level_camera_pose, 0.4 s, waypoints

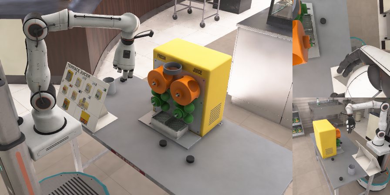R -109 758 1415, -14 72 68, -8 68 -73, 58, tips 21 27 177, 33 106 178, 9 106 178, -14 57 94, -30 56 85. Base. Camera 1135, -1 56 83, 100 1 0
R473690604486572568492568427058t500500500i500500500m500500500r500500500l500500500 B500500500

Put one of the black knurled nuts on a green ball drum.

R477710634477593530508532406058m500501500
